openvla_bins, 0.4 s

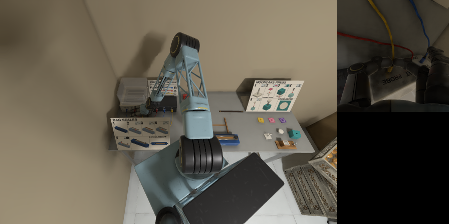R -243 14 1239, -48 31 82, -88 -10 -47, 0, tips 0 -13 157, 30 96 176, 0 9 160, -30 96 176. Base. Head -32 57. Camera 1091, 0 -54 -84

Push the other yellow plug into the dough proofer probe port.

128 126 129 128 128 128 0 128 128 128 128 127 128 128 128 128 128 127 128 128 128 128 128 128
